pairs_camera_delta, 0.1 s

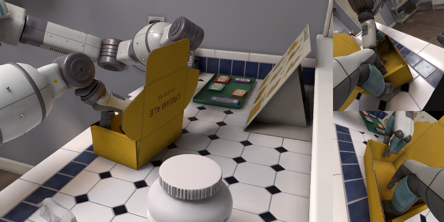R -113 87 912, 1 92 40, 93 -16 32, 20, tips 21 30 153, 22 87 155, 9 54 93. L -20 9 1011, 1 92 40, 54 -34 77, 0, tips 21 -47 152, 25 -71 152, 9 -57 77. Base. Camera 474, 0 -91 -41

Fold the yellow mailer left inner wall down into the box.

R: position x=+3 y=+9 z=-3 rotation rx=+0.5 ry=-1.6 rz=-0.2 grip=-1 thumb thumb_x=-3 thumb_y=-1 thumb_z=+0 index index_x=+1 index_y=-4 index_z=+0 middle middle_x=+0 middle_y=+0 middle_z=+0 | L: position x=+2 y=+6 z=-2 rotation rx=+0.0 ry=-1.1 rz=+0.0 thumb thumb_x=+2 thumb_y=-19 thumb_z=-7 index index_x=+2 index_y=+12 index_z=-4 middle middle_x=+0 middle_y=+1 middle_z=+2 | base forward=+0 left=+0 turn_left=+0.0
